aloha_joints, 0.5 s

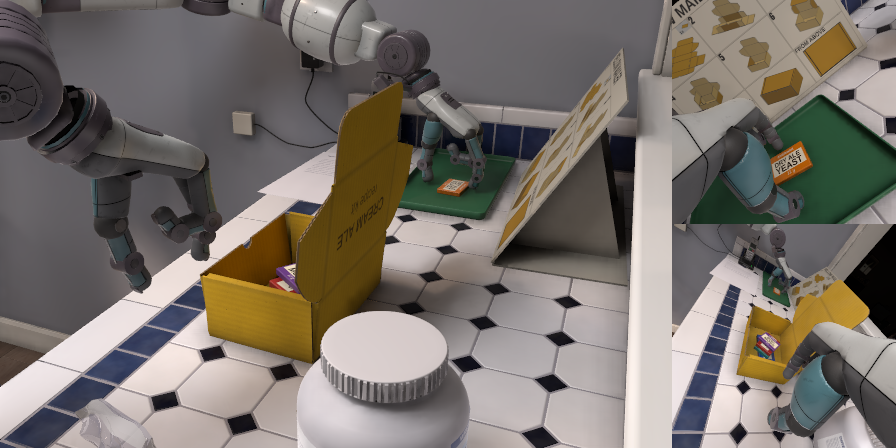R joints 96 47 -68 98 97 -63 -25, 737 -103 167, 3 8 -100, 33 94 8, 31, tips 21 22 154, 22 93 154, 9 54 93. L joints 110 66 -105 70 96 -37 -2, 823 619 27, 1 0 -100, -100 7 -1, 46, tips 23 -13 152, 21 -104 153, 9 -54 93. Torso joints 488. Base. Camera 1149 -580 474, -39 82 -41, 90 43 0
[1.926, 1.157, -1.837, 1.221, 1.681, -0.642, -0.027, 0.38, 0.023, -0.013, 0.152, 0.021, -0.104, 0.153, 0.009, -0.054, 0.093, 1.667, 0.817, -1.181, 1.718, 1.687, -1.098, -0.430, 0.26, 0.021, 0.022, 0.154, 0.022, 0.093, 0.154, 0.009, 0.054, 0.093, 0.488, 0.000, 0.000, 0.000]

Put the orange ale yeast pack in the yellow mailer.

[1.916, 1.153, -1.835, 1.216, 1.682, -0.634, -0.029, 0.38, 0.021, -0.012, 0.152, 0.021, -0.102, 0.150, 0.009, -0.054, 0.093, 1.667, 0.817, -1.181, 1.717, 1.687, -1.098, -0.430, 0.26, 0.021, 0.022, 0.154, 0.021, 0.093, 0.154, 0.009, 0.054, 0.093, 0.488, 0.000, 0.000, 0.000]
